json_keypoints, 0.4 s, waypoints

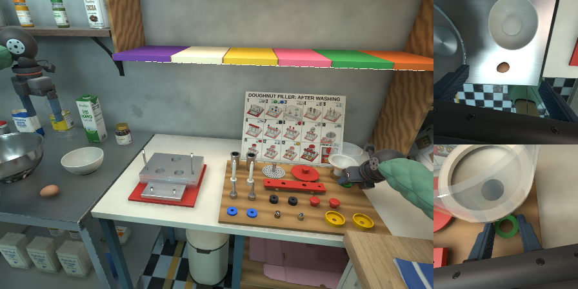R 981 -531 30, 58 22 -78, 35 -94 0, 36. L 674 457 271, 0 0 -100, 0 -100 0, 110. Base. Camera 202 -290 551, 83 28 -49, 32 -95 1
{"right": {"points": [911.5, -557.2, 124.7, 971.4, -504.9, 30.5, 990.9, -557.5, 30.4]}, "left": {"points": [674.0, 457.1, 390.6, 673.8, 392.2, 270.5, 673.8, 522.2, 270.7]}, "base": [0.0, 0.0, 0.000]}

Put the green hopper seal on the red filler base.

{"right": {"points": [902.2, -562.0, 126.6, 963.3, -512.7, 32.5, 980.6, -559.3, 32.4]}, "left": {"points": [674.4, 457.4, 390.2, 674.2, 392.4, 270.2, 674.2, 522.4, 270.3]}}
